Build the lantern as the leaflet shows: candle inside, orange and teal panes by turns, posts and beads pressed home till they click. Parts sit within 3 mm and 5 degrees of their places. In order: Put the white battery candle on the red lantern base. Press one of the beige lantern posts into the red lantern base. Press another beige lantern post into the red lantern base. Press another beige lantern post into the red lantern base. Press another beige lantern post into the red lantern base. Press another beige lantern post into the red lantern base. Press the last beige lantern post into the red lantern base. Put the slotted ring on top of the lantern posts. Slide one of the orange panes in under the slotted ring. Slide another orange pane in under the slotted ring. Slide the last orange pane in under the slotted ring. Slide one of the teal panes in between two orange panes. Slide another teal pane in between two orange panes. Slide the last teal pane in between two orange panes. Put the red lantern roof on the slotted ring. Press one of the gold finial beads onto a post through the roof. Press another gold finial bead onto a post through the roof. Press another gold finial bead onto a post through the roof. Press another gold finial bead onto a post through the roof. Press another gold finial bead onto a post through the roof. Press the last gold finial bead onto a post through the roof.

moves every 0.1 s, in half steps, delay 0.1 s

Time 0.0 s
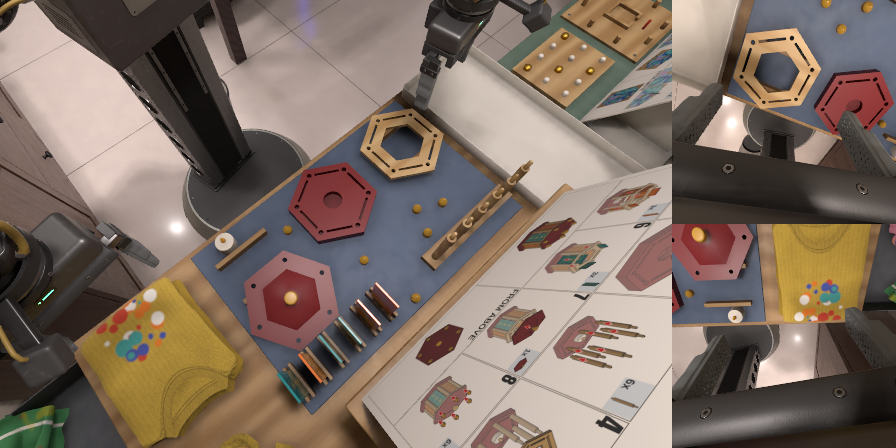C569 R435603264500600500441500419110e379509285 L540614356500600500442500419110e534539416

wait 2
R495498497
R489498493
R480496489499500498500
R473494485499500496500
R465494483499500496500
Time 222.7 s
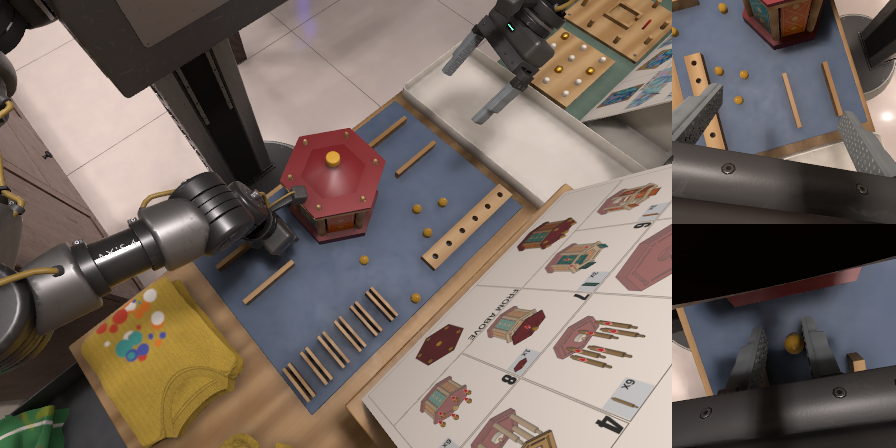C569 R473673311522595521568501427033e417584257 L550621355450583475473512595110e574555435

hold
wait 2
R499498498
R497498495
R498498493
R499498494
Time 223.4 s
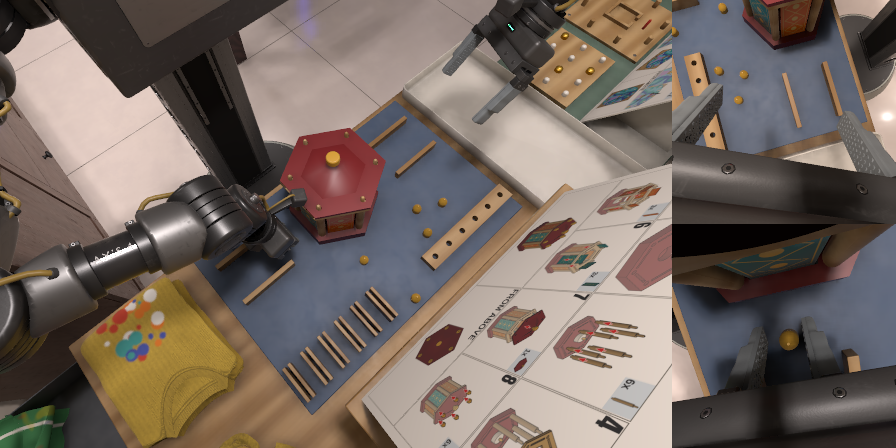C569 R473673310522595521568501427033e415583256 L550621355450583475473512595110e574555435

R499498494
R499500494
R499500496e499492498
hold
hold
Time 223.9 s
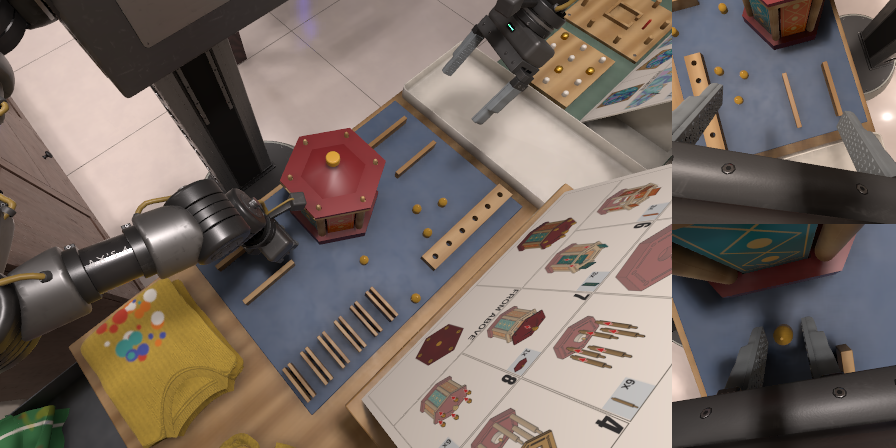C569 R473673308522595521568501427033e415582256 L550621355450583475473512595110e574555435

hold
hold
R500500500500500500466
hold
hold
hold
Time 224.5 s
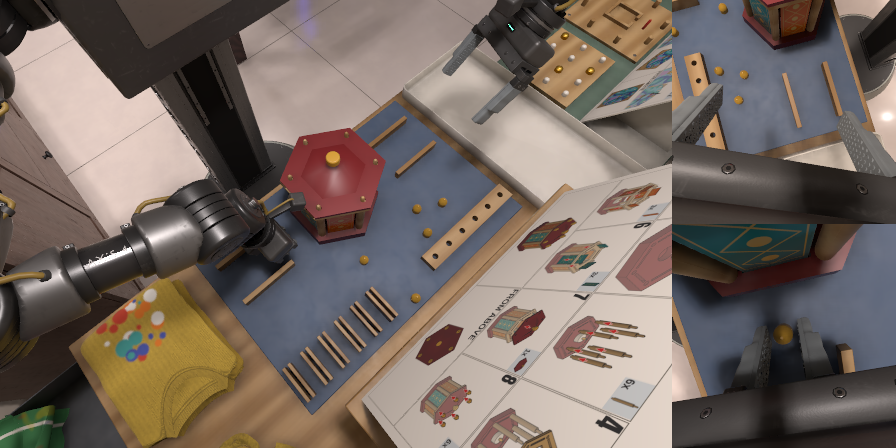C569 R473673308522595522568501427017e415582256 L550621355450583475473512595110e574555435

hold
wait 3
R500494500
R499486498
R499474496
R499464496
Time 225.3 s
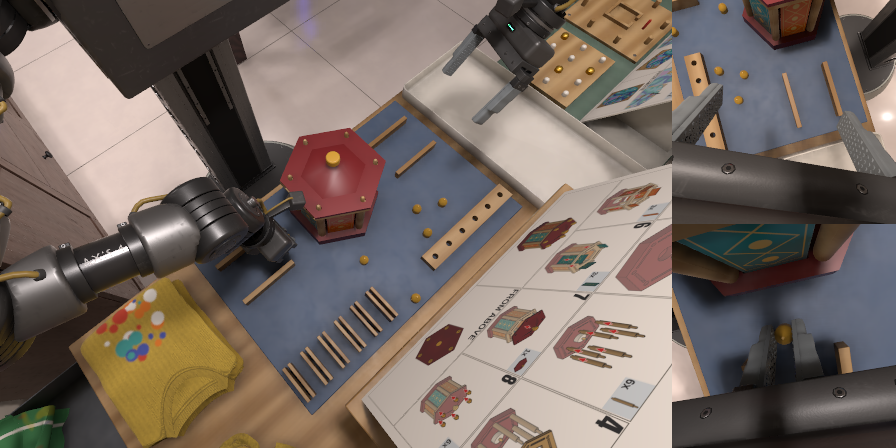C569 R473670308522595521568500427016e414580256 L550621355450583475473512595110e574555435

R497450497
R495440497
R495434497
R495432497
R495432497e489442502
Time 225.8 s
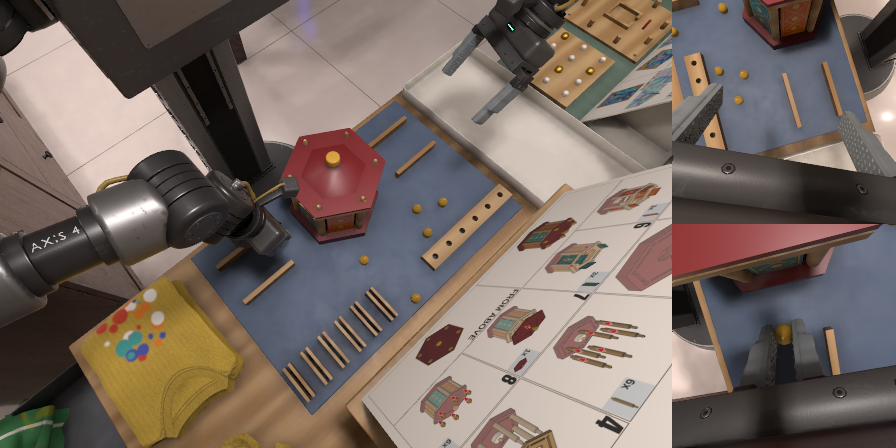C569 R472654307522595521568500427016e411569255 L550621355450583475473512595110e574555435

R493432496
R493430496
R493430496
R495432495
R499434496
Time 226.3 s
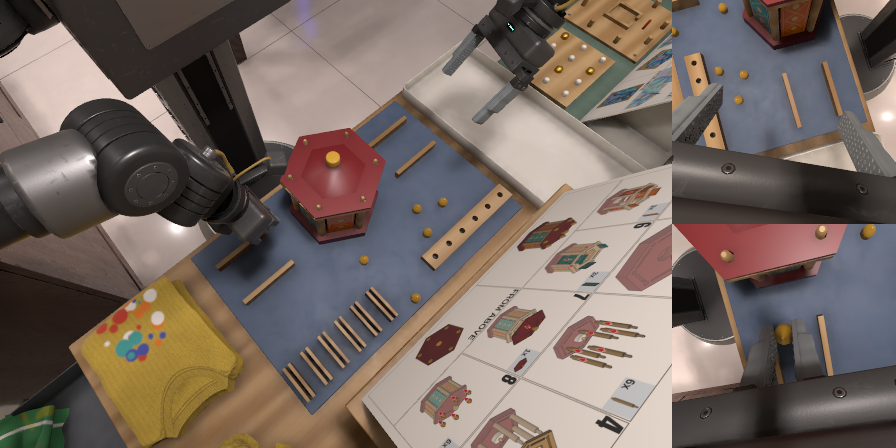C569 R470635306522595521568500427016e406554255 L550621355450583475473512595110e574555435

R503446505500506500500
R507458514500514500500
R510478525500522500500e521470513
R514492536500528500500
R517498539500530500500
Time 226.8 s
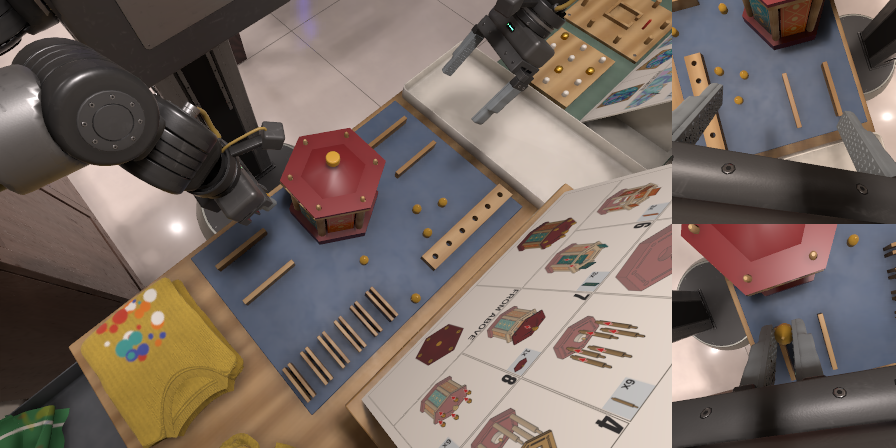C569 R472626310525595517556500417016e410546259 L550621355450583475473512595110e574555435

R519500540500530500500
R518500535500528500500
R517500533500526500500
R515500530500522500500
R514500528500520500500
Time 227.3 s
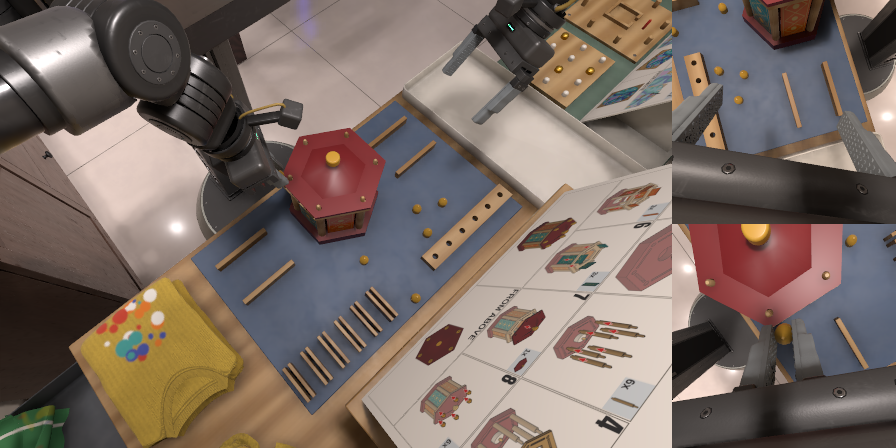C569 R477626320529595511534500406016e423542265 L550621355450583475473512595110e574555435

R511502523500520500500
R508506518500518500500
R503514511
R501518506
R501520502
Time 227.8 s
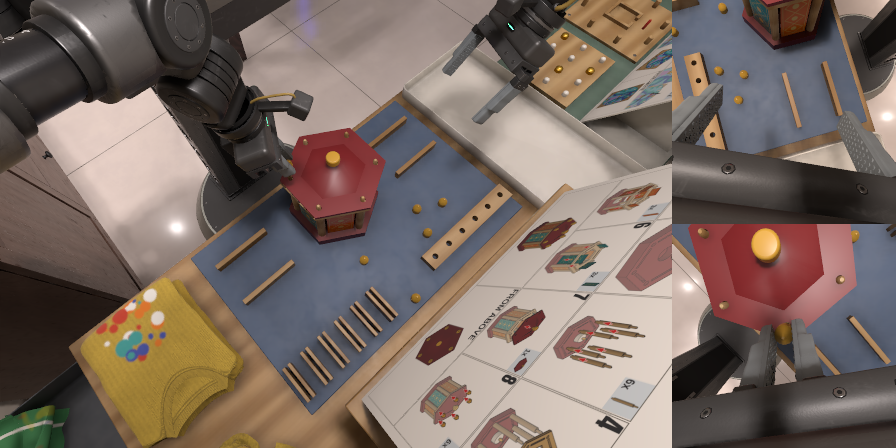C569 R479629324529595507523500403016e431542269 L550621355450583475473512595110e574555435

R500520500
R500518500
R500514500
R500510500500502500500
R498506500
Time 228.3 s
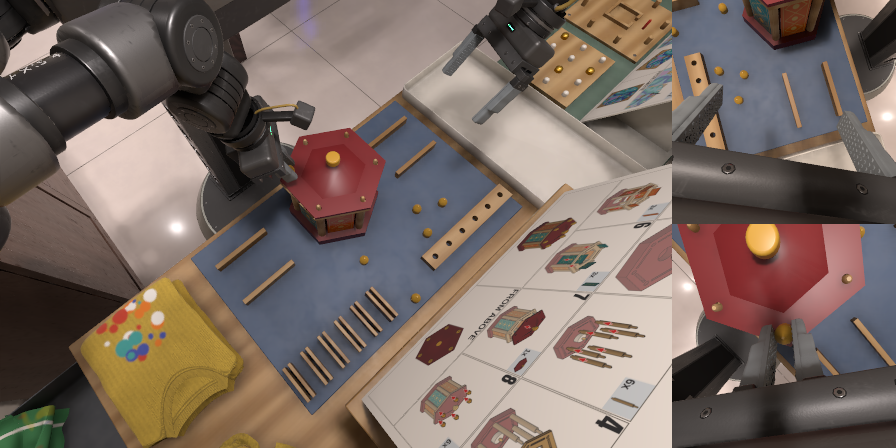C569 R479633324530595507522500403016e433546268 L550621355450583475473512595110e574555435

hold
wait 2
R498502500
R498504500
R498504500
R500504500
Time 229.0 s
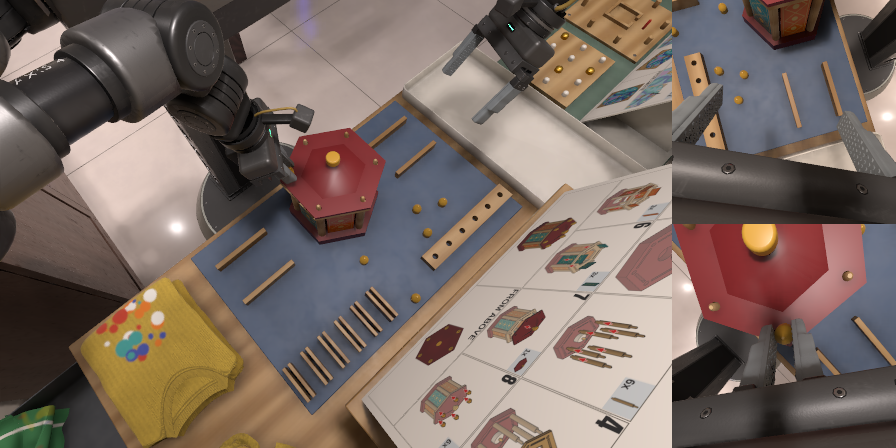C569 R478634324529595507522500402016e433547268 L550621355450583475473512595110e574555435

R500506500
R500506500
R500506498
R500506498
R498504500
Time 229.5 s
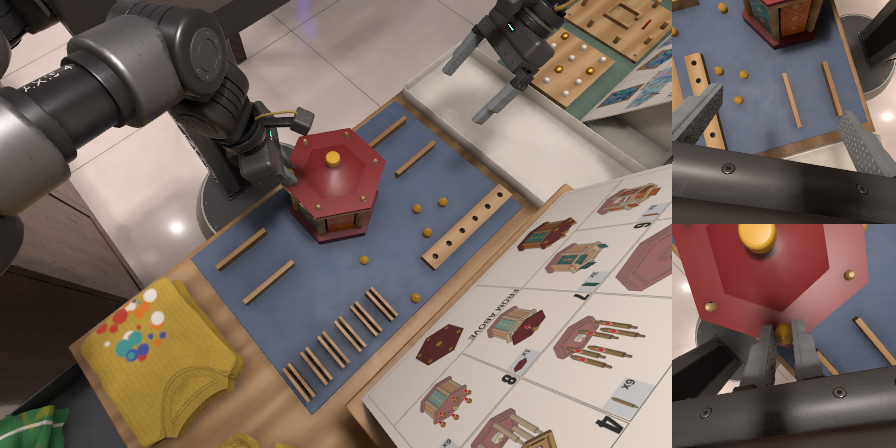C569 R478636324529595507522500402016e433548268 L550621355450583475473512595110e574555435

hold
hold
hold
R500502500
hold
R500504500
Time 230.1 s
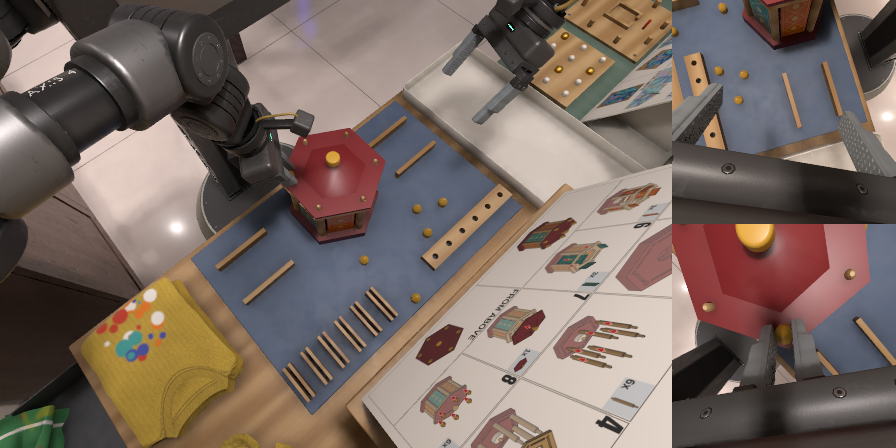C569 R478636324529595507522500402016e433549268 L550621355450583475473512595110e574555435

R500506500
R500508500
R500510500
R500512500
R500514500
R502516499
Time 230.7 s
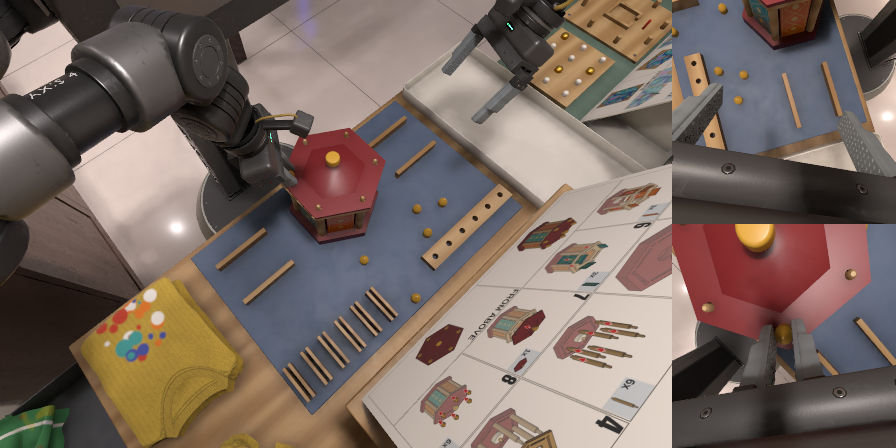C569 R478637324530595507522500402016e433549267 L550621355450583475473512595110e574555435

hold
R502518499
hold
hold
R500512498
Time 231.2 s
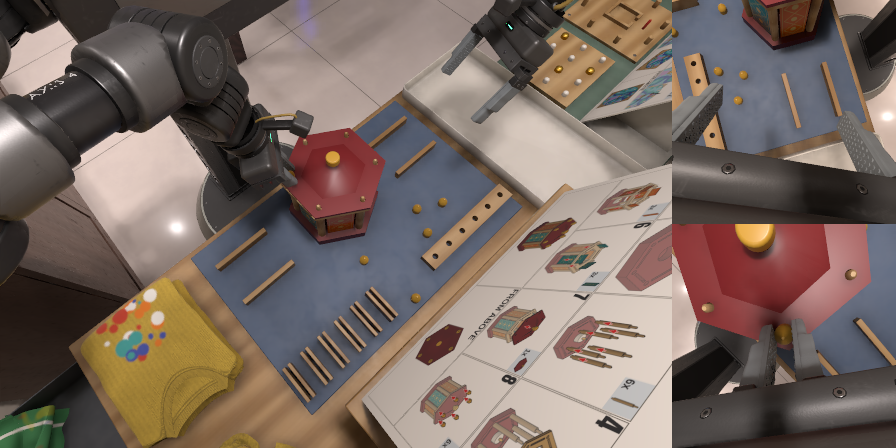C569 R478637324530595507522500402016e433550267 L550621355450583475473512595110e574555435

R500508498
R499504498
R499500498
R499498498
R499494498
Re499486504
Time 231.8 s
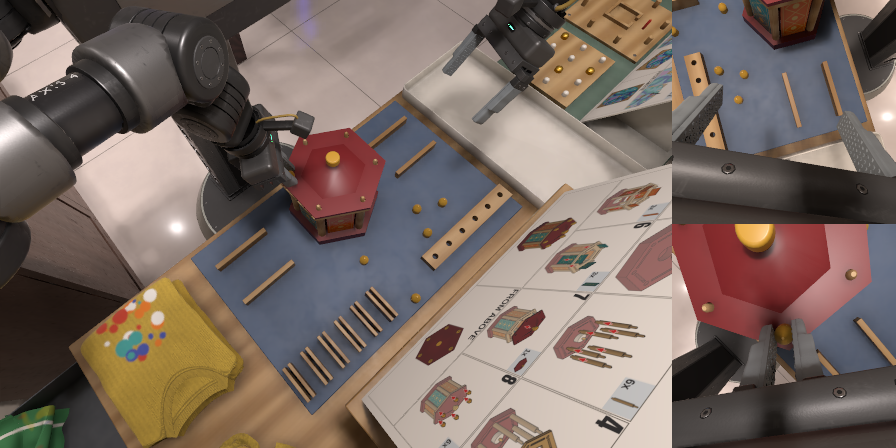C569 R478637324530595507522501402016e433549267 L550621355450583475473512595110e574555435

R500494500
hold
hold
R498496501
hold
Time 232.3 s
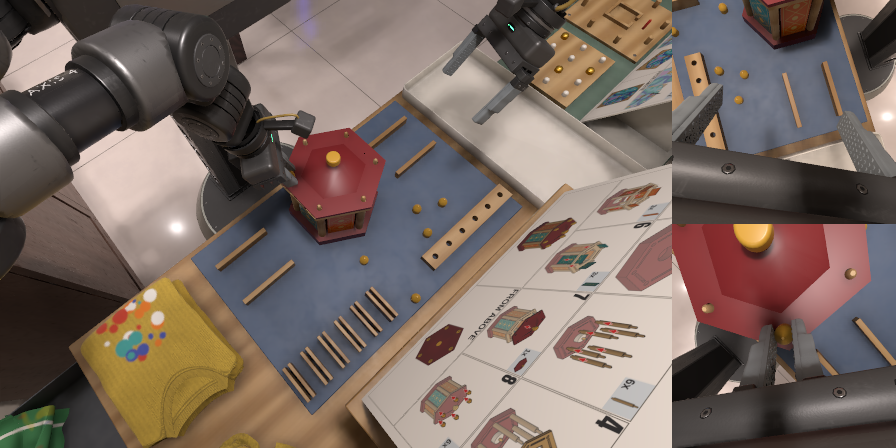C569 R479636324529595507522500402016e433548268 L550621355450583475473512595110e574555435

hold
R498500500
R498502500500500500516
R498502501
hold
hold
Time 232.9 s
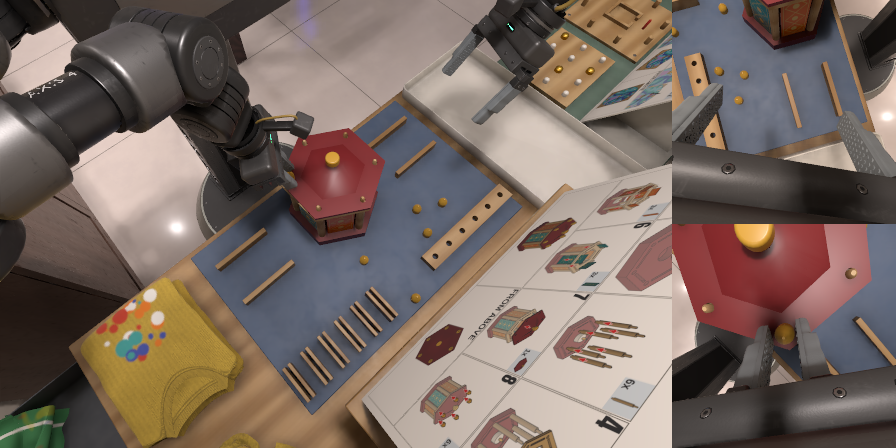C569 R478637324529595507522501402032e433548268 L550621355450583475473512595110e574555435

hold
hold
R500492500
R500482500
R500468500
R500458498500498500504
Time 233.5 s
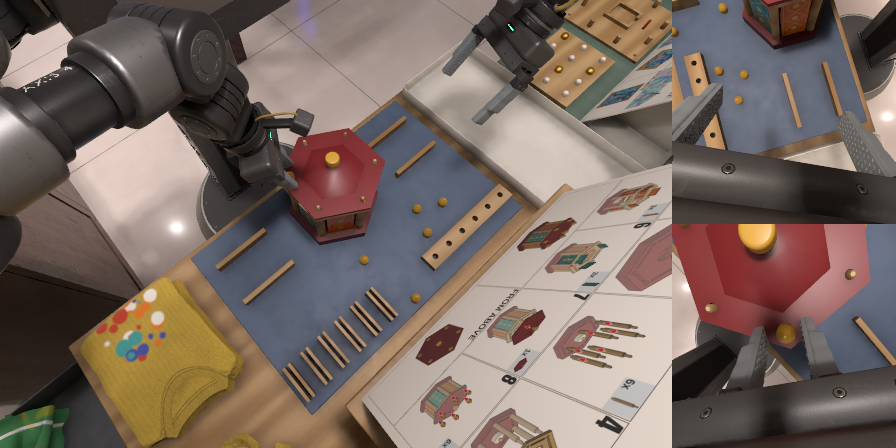C569 R478634324529595507522501402032e432545268 L550621355450583475473512595110e574555435

R503462488500486500500
R507474479500474502500
R509484471500468502500
R508490467498464501500
R507492469498464501500
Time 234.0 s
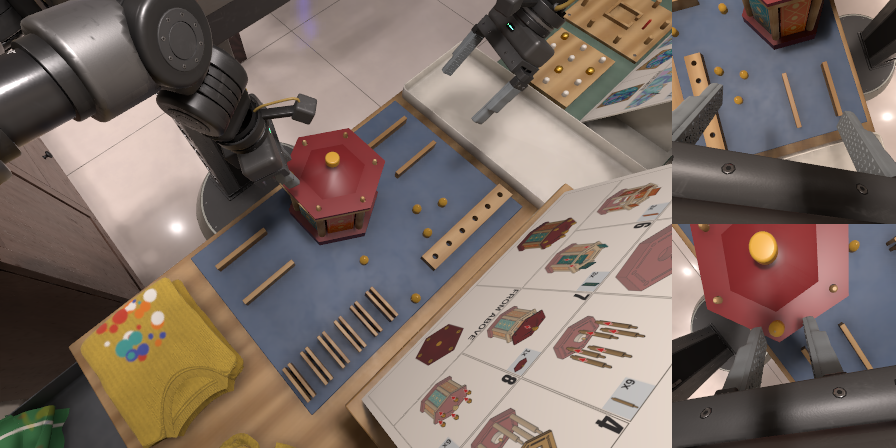C569 R480626319527596512540500408036e424543264 L550621355450583475473512595110e574555435

R509492469497464503504
R511492470497464503500e487496495
R512494468498462501500
R512494468500462502500
R510492467499464504504
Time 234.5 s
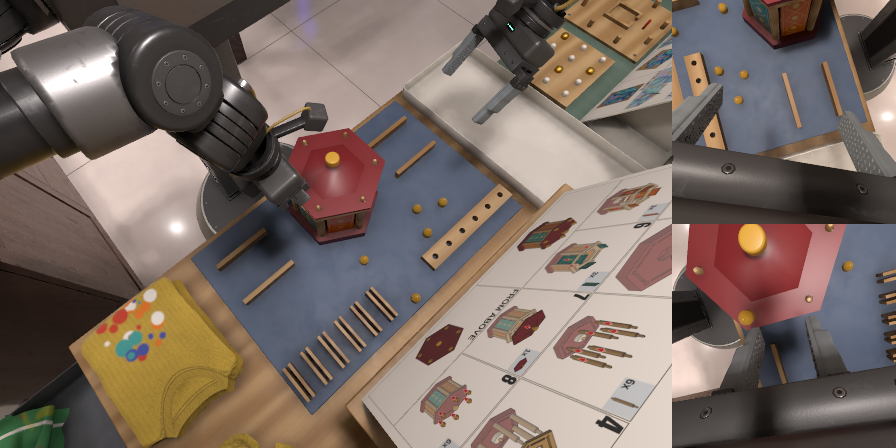C569 R483625310519596518569500428040e420544263 L550621355450583475473512595110e574555435

R514492468497464503500
R522494470496462501500
R534496471496462501500
R542498471496464501500
R548500472496464501500e546486530
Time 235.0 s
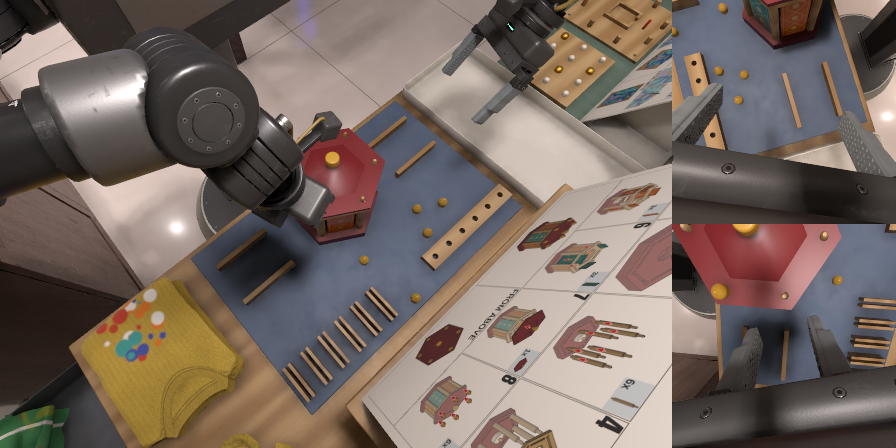C569 R489623302510597521590500456044e426542266 L550621355450583475473512595110e574555435

R550502473496464499500
R552502473496464499500
R552502473496464499500
R552502471496462499500
R552504471496462501500
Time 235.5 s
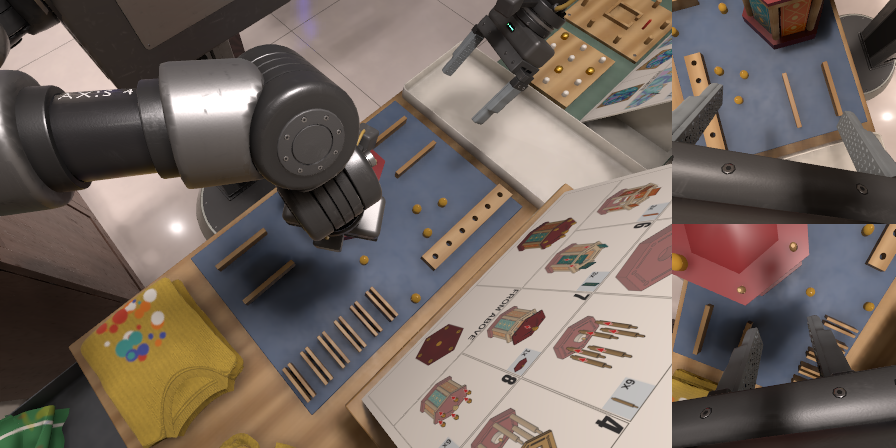C569 R503624295503598521599500488044e441540277 L550621355450583475473512595110e574555435

R547512476494466501500
R539522483494470499500
R525540492498480500500
R510558500
R500572508
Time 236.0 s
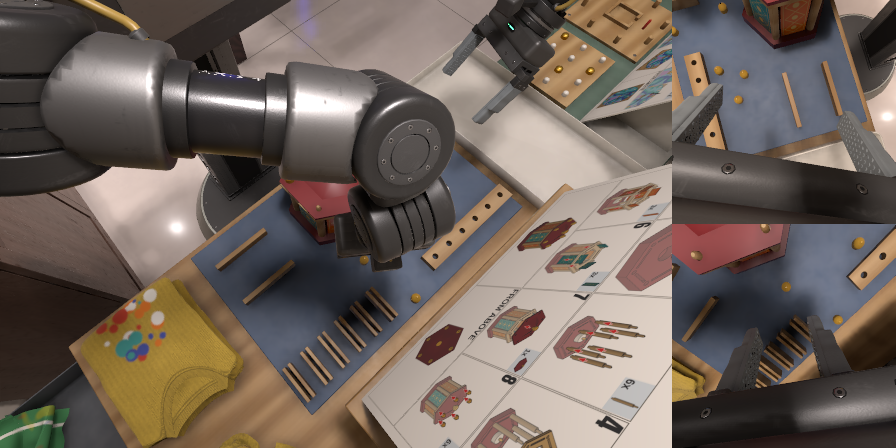C569 R512628290497598518599500514044e452542286 L550621355450583475473512595110e574555435

R497576512
R499576512e508542492
R502576511
R501576513
R499574514
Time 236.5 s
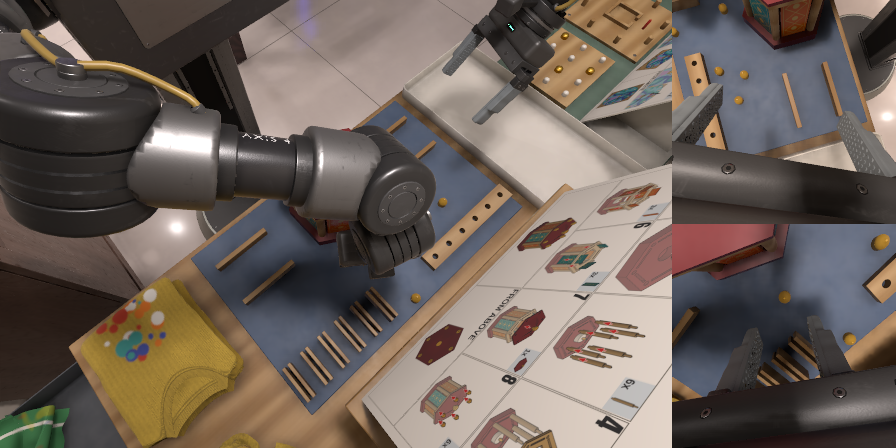C569 R513651293497598518599501514044e456558284 L550621355450583475473512595110e574555435

R497558512
R496544507
R498534508
R500530508
R499528506
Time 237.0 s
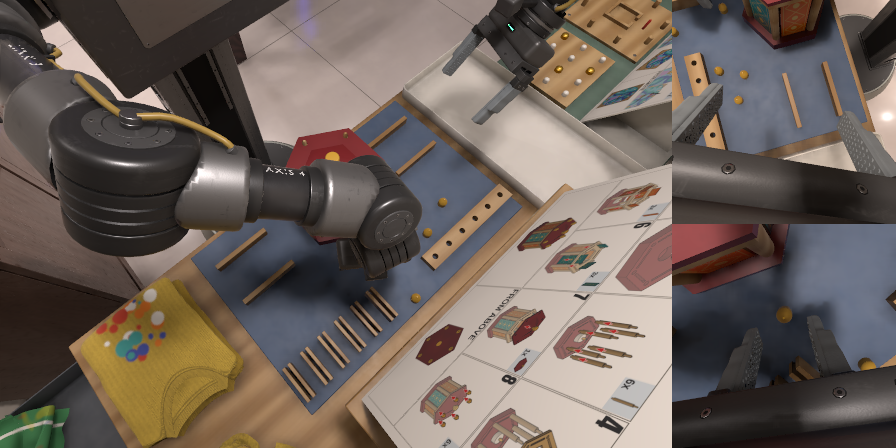C569 R512664296497598518599500514044e458567284 L550621355450583475473512595110e574555435

R497524503
R497520503
R499520504
R500518502
R500514502
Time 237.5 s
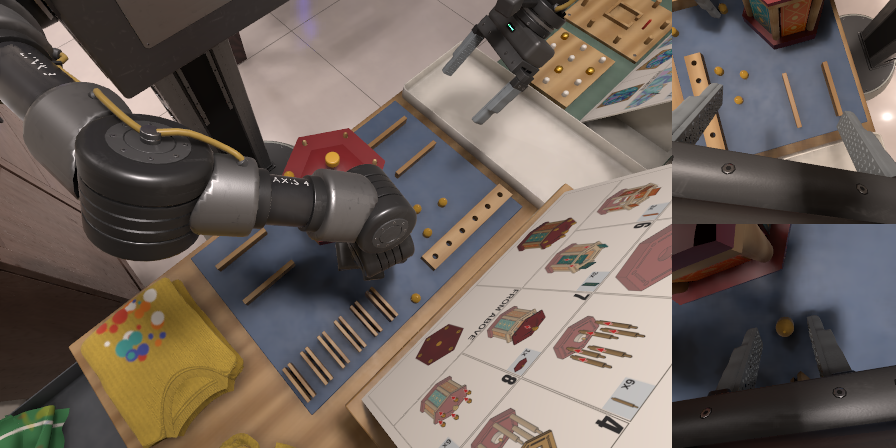C569 R512670297497598518599500514044e458571285 L550621355450583475473512595110e574555435

R499512504
R499510504
R500508502
R500506500
hold
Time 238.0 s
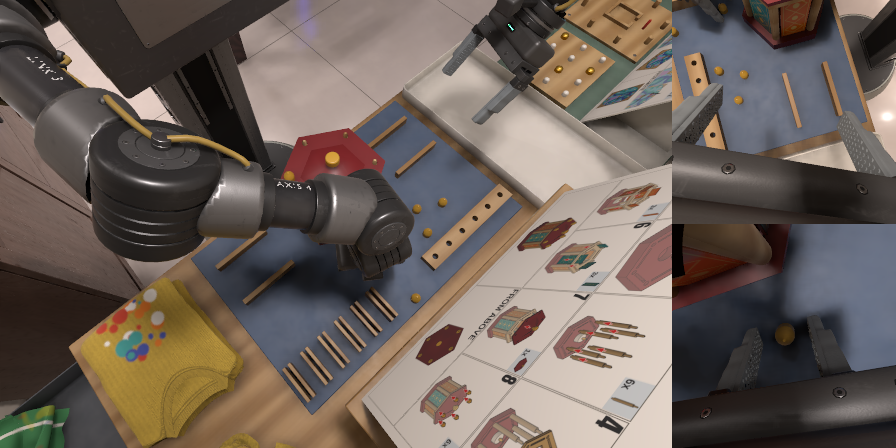C569 R512673298497598518599500514044e458573285 L550621355450583475473512595110e574555435

hold
hold
R500500500500500500460
R500500500500500500460
R500500500500500500460
R500500500500500500473
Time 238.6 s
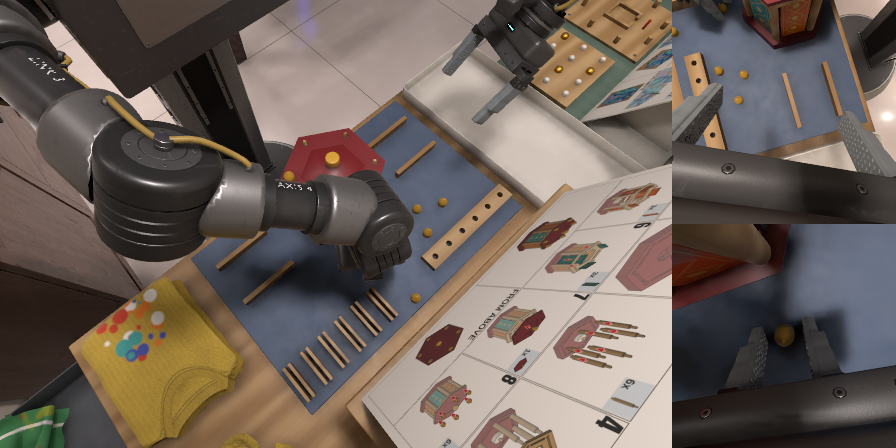C569 R512674298497598518599500514027e459573285 L550621355450583475473512595110e574555435

hold
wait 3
R500492500
R500482500
R499470498
R499458498
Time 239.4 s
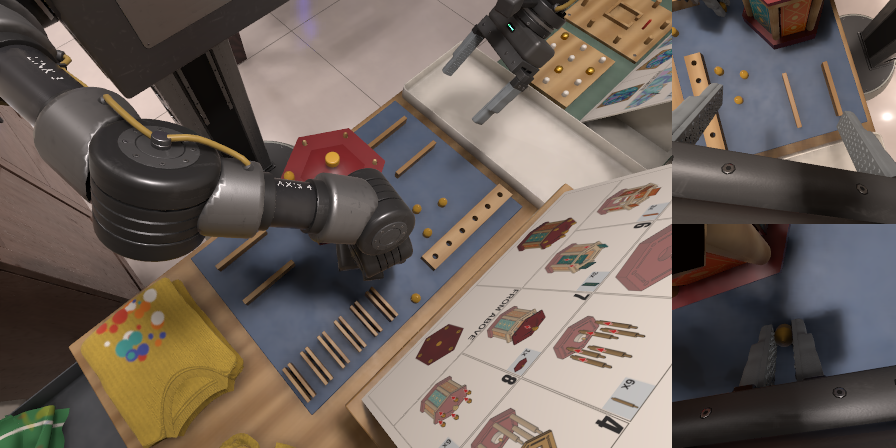C569 R512671298497598518599500514016e458571285 L550621355450583475473512595110e574555435

R499444496500500500500
R499432494
R501428494
R502428492e491444502
R500428492
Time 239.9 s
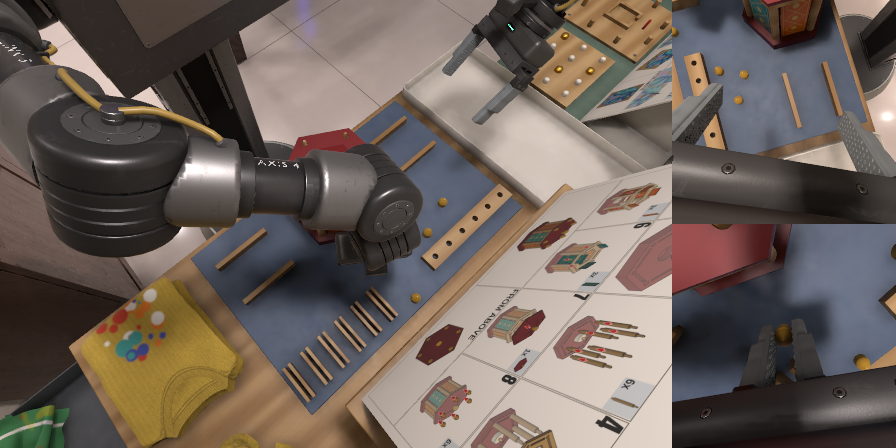C569 R512655296498598517599500514016e455558283 L550621355450583475473512595110e574555435

R499428494
R499428494
R499428494
R499430498
R496432501500502500500
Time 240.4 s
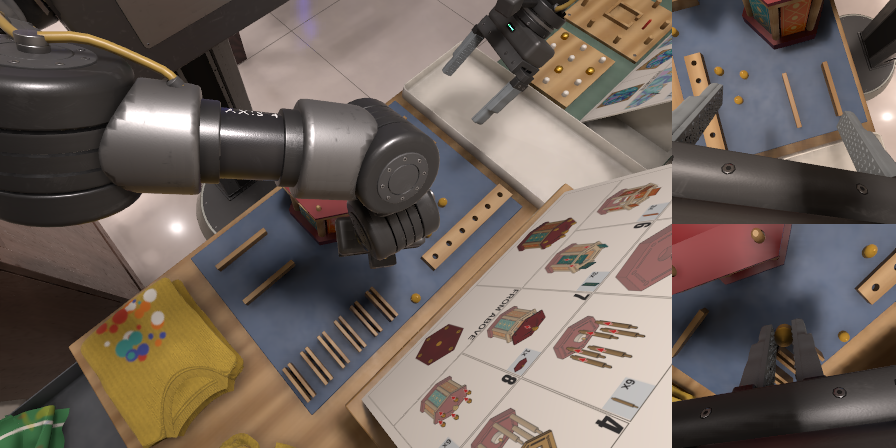C569 R512635294498598517599500514016e452545285 L550621355450583475473512595110e574555435

R486446509500508500500
R473464520500516500500
R458482529502524500500
R450492535502530500500e450494459
R447498539502530500500
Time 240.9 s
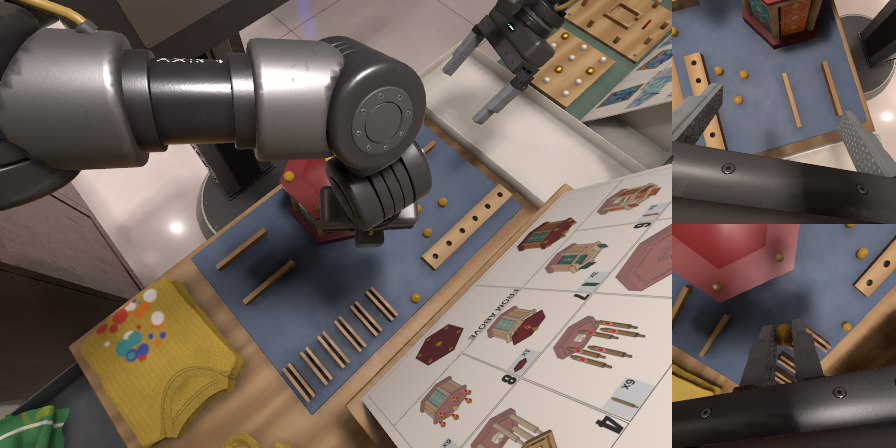C569 R506625299500598518600500499016e443539278 L550621355450583475473512595110e574555435

R450498537502528500500
R455498532502526500500
R460500529502522500500
R470508524502518500500
R477518517502514500500
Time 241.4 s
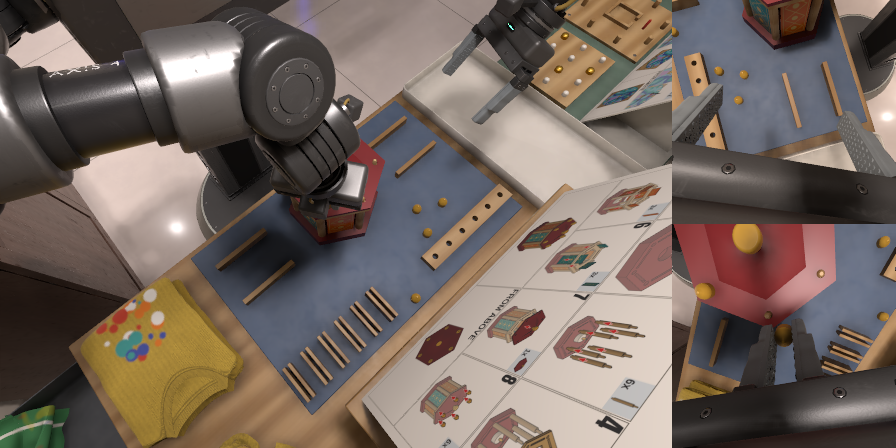C569 R493625308505598518597500475016e434541271 L550621355450583475473512595110e574555435

R487524509502508500500
R493526504
R498524501
R498522500
R500520500
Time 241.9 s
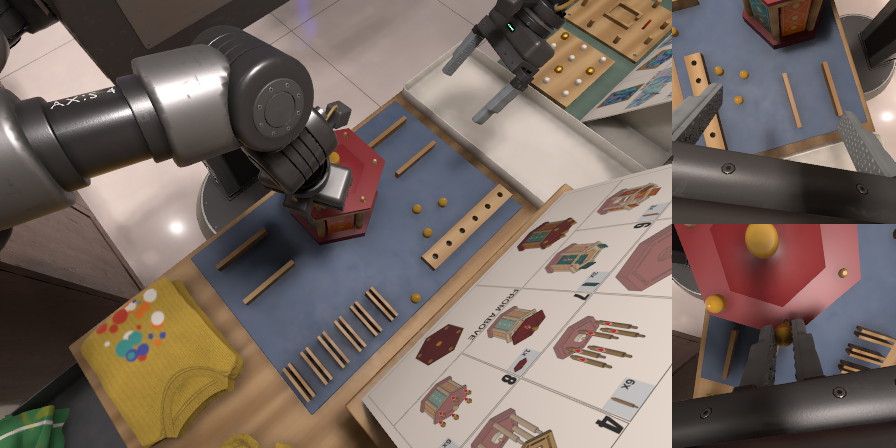C569 R491631310506598519596500471016e434546269 L550621355450583475473512595110e574555435

R500516502
R500510502
R500506500
hold
hold
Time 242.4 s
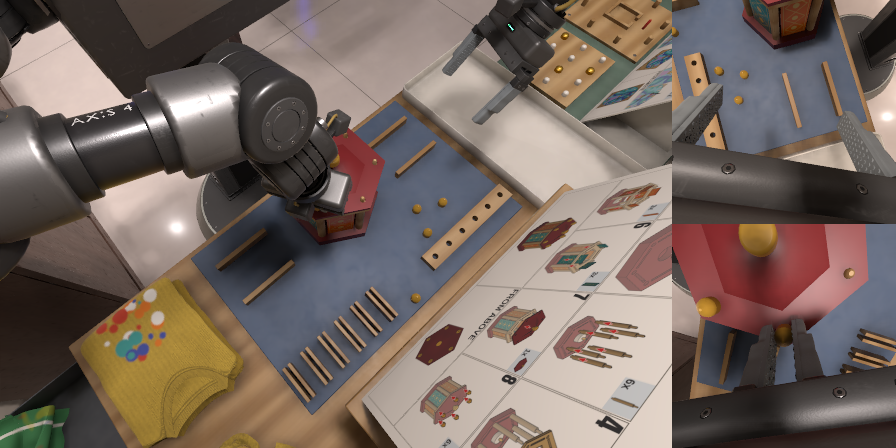C569 R491634310506598519596500471016e435548269 L550621355450583475473512595110e574555435

hold
R500500502
R500502502
R502504500
R502504500
R500506500
R498508500
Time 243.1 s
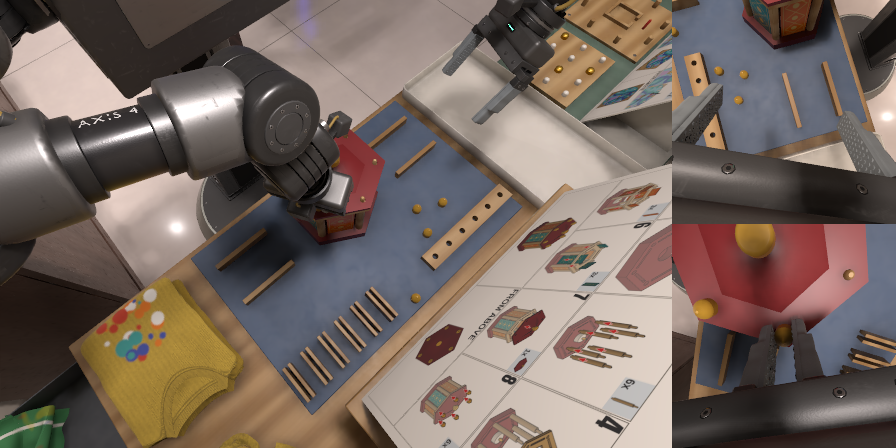C569 R491635310506598519596500471016e435549269 L550621355450583475473512595110e574555435

R498508500
R500506500e503496503
hold
hold
hold
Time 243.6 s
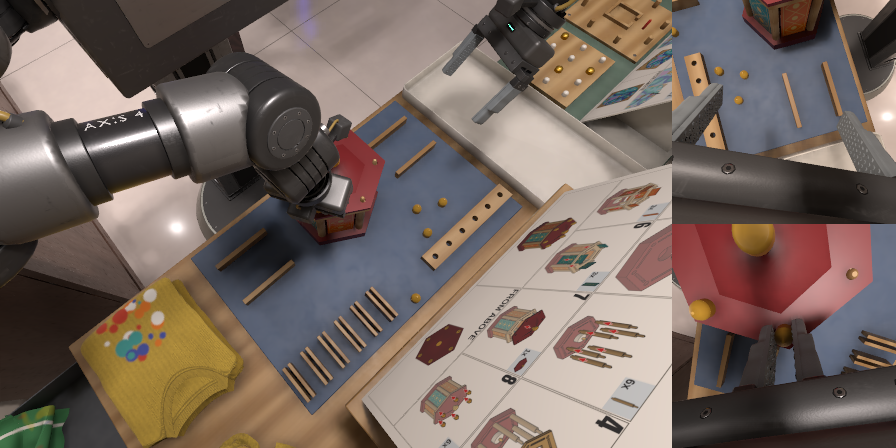C569 R491637310506598518596500471016e435548269 L550621355450583475473512595110e574555435

hold
R500502500
hold
R500504500
R500504500
R500506500
R500508500
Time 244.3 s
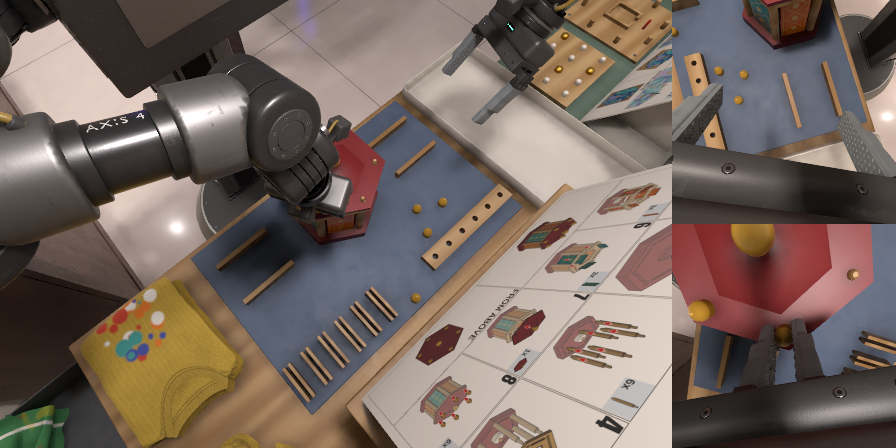C569 R491637310506598518596500471016e436549269 L550621355450583475473512595110e574555435

R502510500
R500514500
hold
R501516502500500500500
hold
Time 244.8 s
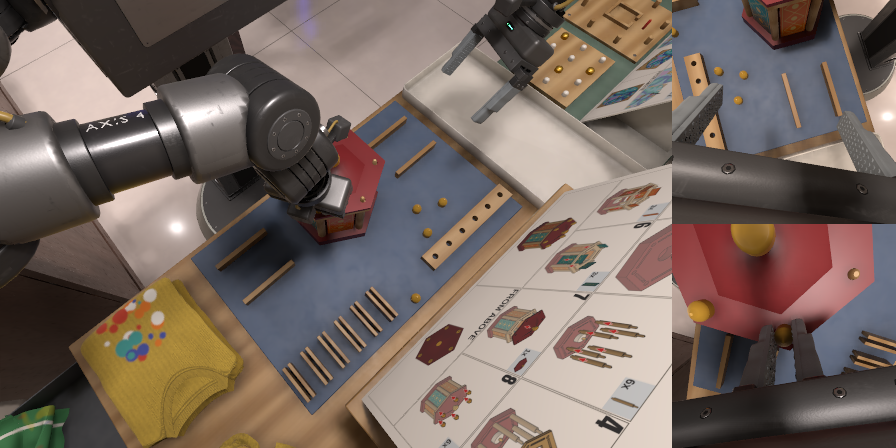C569 R491637310506598518596500471016e436549269 L550621355450583475473512595110e574555435

hold
R500512500
R500508500
R500504500
R500500500
R500498500
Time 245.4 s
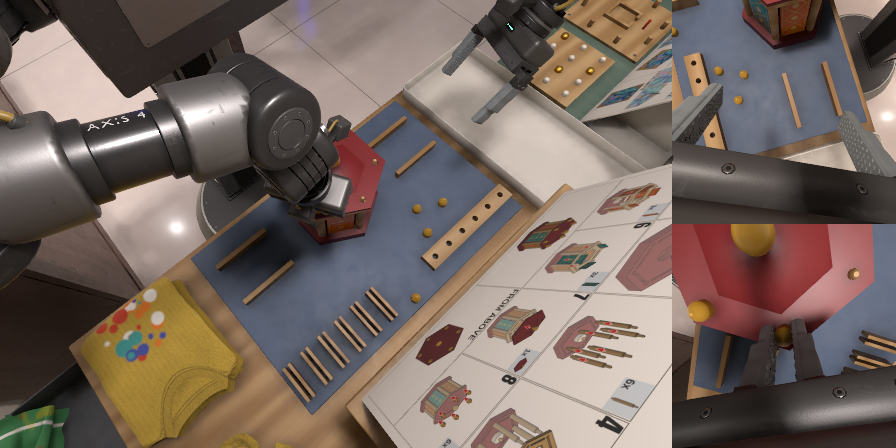C569 R491637310506598518596500471016e436549269 L550621355450583475473512595110e574555435

R500494500
hold
R500496500
hold
hold
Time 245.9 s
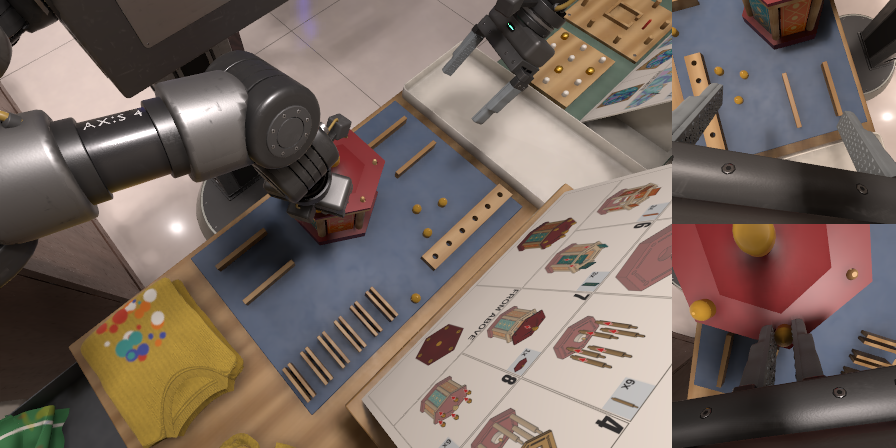C569 R491636310506598518596500471016e435548269 L550621355450583475473512595110e574555435

hold
hold
R500502500500500500515
R500502500500500500509
hold
hold
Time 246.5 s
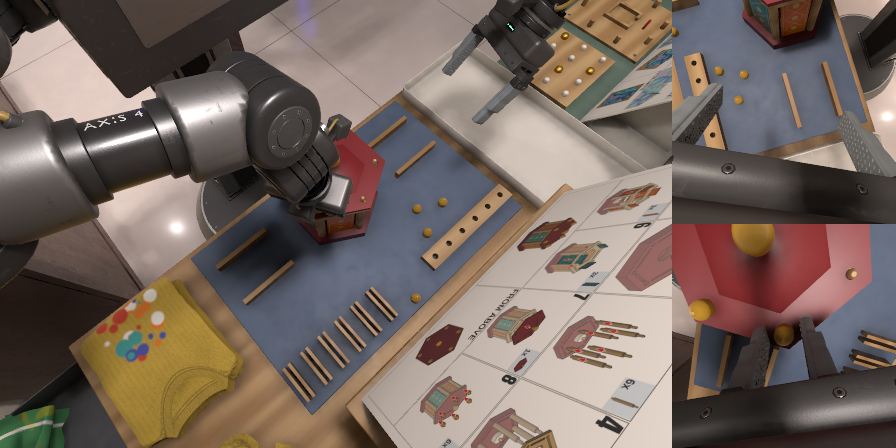C569 R491637310506598518596500471028e435549269 L550621355450583475473512595110e574555435

hold
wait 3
R500498502
R500496502500500500475
hold
hold
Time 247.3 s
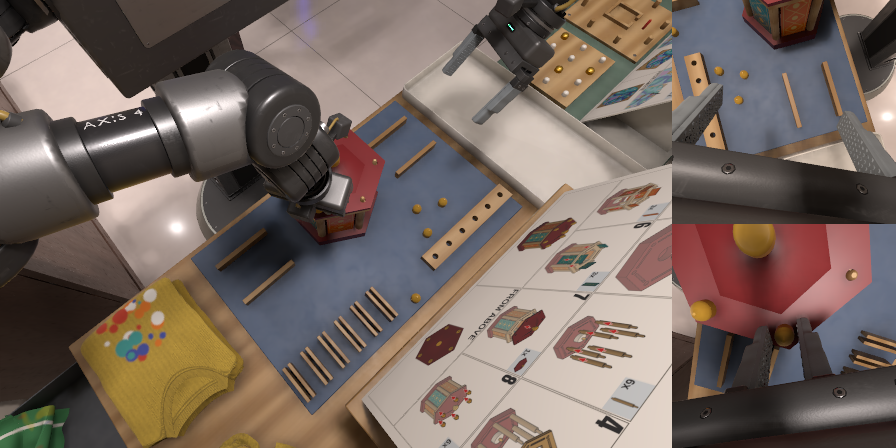C569 R491636310506598518596500471025e435548269 L550621355450583475473512595110e574555435

hold
hold
hold
hold
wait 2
R500496500
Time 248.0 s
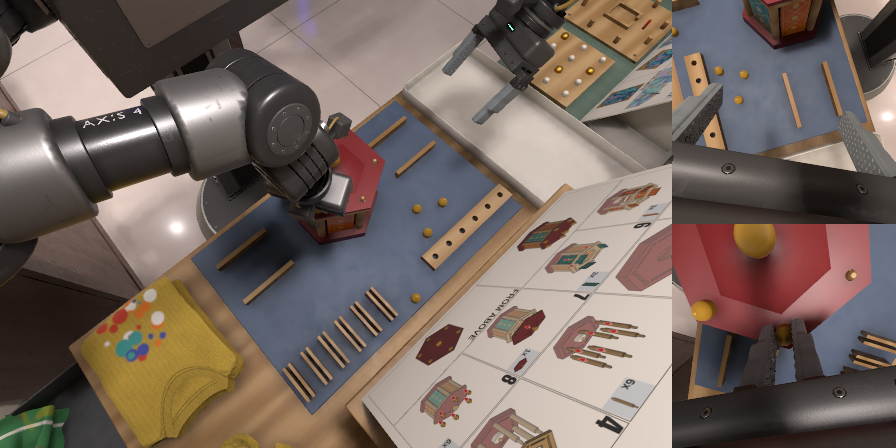C569 R491636310506598518596500471016e435548269 L550621355450583475473512595110e574555435

R500490500
R500488500
R500490500
R498494500
hold
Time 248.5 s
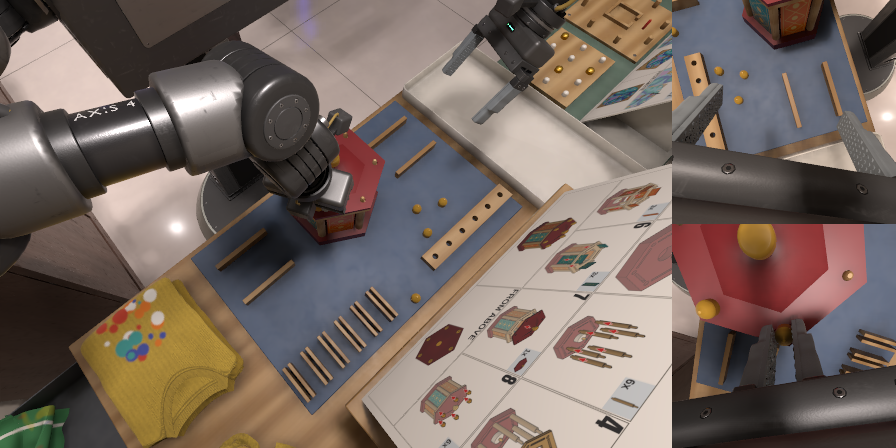C569 R491634310506598518596500471016e435547269 L550621355450583475473512595110e574555435

hold
R500500500
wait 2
R500502500
R502504500
R502504500
R500504500
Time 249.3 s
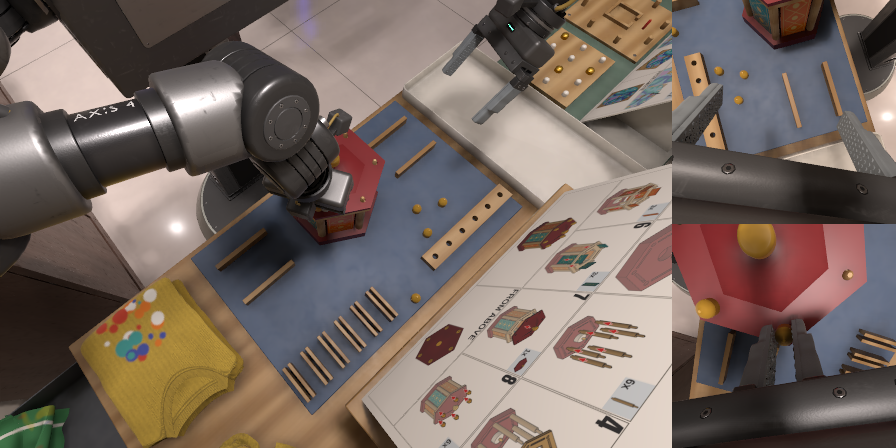C569 R491634310506598518596500471016e435547269 L550621355450583475473512595110e574555435

R498506500
R498506500
R498506501
R500504502
R500502500
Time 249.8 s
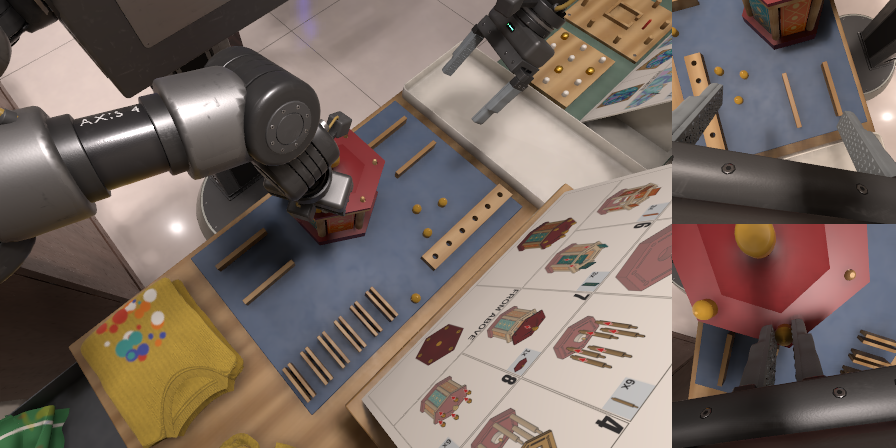C569 R491636310506598518596500471016e435548269 L550621355450583475473512595110e574555435

hold
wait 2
R500502500
R500504500
R500506500
R500508502
